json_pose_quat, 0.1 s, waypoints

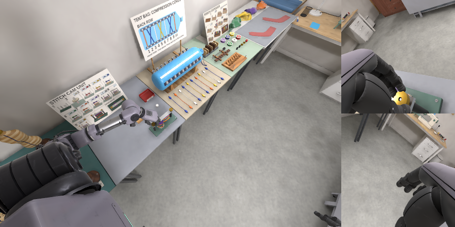R 455 -425 329, 0 0 -100, 100 0 0, 96, tips 15 -12 123, 26 105 124, 5 106 125, -16 106 122, -40 102 103. L 362 365 131, 0 0 -100, -74 67 0, 19, tips 15 -28 124, 22 -62 125, 5 -62 125, -12 -43 56, -28 -41 51. Base. Head 45 62. Camera 205 45 916, 33 33 -88, 71 -71 0
{"right": {"position": [0.455, -0.425, 0.329], "rotation": [0.000, -0.707, -0.707, 0.000], "gripper": 0.096, "thumb": [0.015, -0.012, 0.123], "index": [0.026, 0.105, 0.124], "middle": [0.005, 0.106, 0.125], "ring": [-0.016, 0.106, 0.122], "little": [-0.040, 0.102, 0.103]}, "left": {"position": [0.362, 0.365, 0.131], "rotation": [0.002, 0.406, -0.914, -0.001], "gripper": 0.019, "thumb": [0.015, -0.028, 0.124], "index": [0.022, -0.062, 0.125], "middle": [0.005, -0.062, 0.125], "ring": [-0.012, -0.043, 0.056], "little": [-0.028, -0.041, 0.051]}, "base": [0.000, 0.000, 0.000], "head": [0.786, 1.083]}

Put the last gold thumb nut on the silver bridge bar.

{"right": {"position": [0.455, -0.425, 0.328]}, "left": {"position": [0.361, 0.365, 0.131], "rotation": [0.002, 0.311, -0.950, -0.001], "gripper": 0.004, "thumb": [0.016, -0.041, 0.120], "index": [0.021, -0.055, 0.123], "middle": [0.005, -0.057, 0.123], "ring": [-0.012, -0.042, 0.056], "little": [-0.027, -0.040, 0.051]}, "base": [0.000, 0.000, 0.001], "head": [0.788, 1.080]}
